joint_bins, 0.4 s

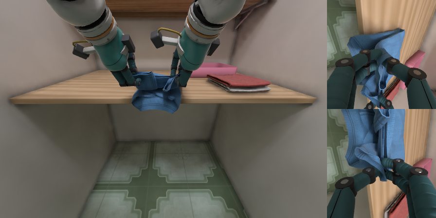R joints 104 51 -82 128 34 -82 102, 525 -26 880, 72 18 -68, 68 3 73, 0, tips 0 -6 143, 12 8 145, -12 8 145. L joints 111 63 -94 133 -146 75 109, 527 102 878, 73 -11 -68, 68 3 73, 0, tips 0 5 144, 12 -7 145, -12 -9 146. Torso joints 397. Base. Head 2 28. Camera 189 3 951, 88 3 -47, 3 -100 0

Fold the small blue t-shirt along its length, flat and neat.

121 123 117 127 113 129 137 0 128 128 128 128 128 128 128 128 128 120 123 121 127 114 128 136 0 128 128 128 128 128 128 128 128 128 129 128 128 128 128 128
